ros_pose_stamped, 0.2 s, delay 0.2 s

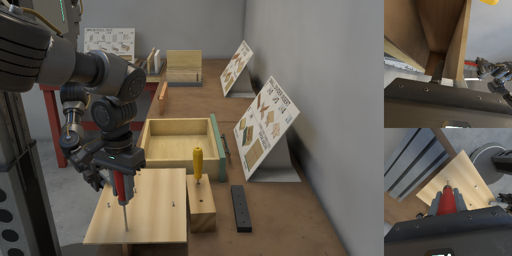R 386 -366 1006, 0 -1 -100, -90 44 -1, 27. L 301 -171 888, 68 -73 0, 0 0 100, 22. Base. Camera 560 -994 1469, -2 91 -42, 100 2 0
right_pose: {position: {x: 0.3859, y: -0.3659, z: 1.0057}, orientation: {x: 0.529, y: -0.849, z: 0.006, w: 0.004}}
right_gripper: {position: 0.0268}
left_pose: {position: {x: 0.3015, y: -0.1711, z: 0.8880}, orientation: {x: 0.658, y: 0.257, z: 0.258, w: 0.659}}
left_gripper: {position: 0.0218}
base: {forward: 0.0000, left: 0.0000, turn_left: 0.000}

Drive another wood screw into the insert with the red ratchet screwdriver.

right_pose: {position: {x: 0.3843, y: -0.3667, z: 0.9986}, orientation: {x: 0.871, y: -0.491, z: 0.001, w: 0.003}}
right_gripper: {position: 0.0000}
left_pose: {position: {x: 0.3027, y: -0.1720, z: 0.8872}, orientation: {x: 0.658, y: 0.257, z: 0.257, w: 0.659}}
base: {forward: -0.0002, left: 0.0000, turn_left: 0.000}
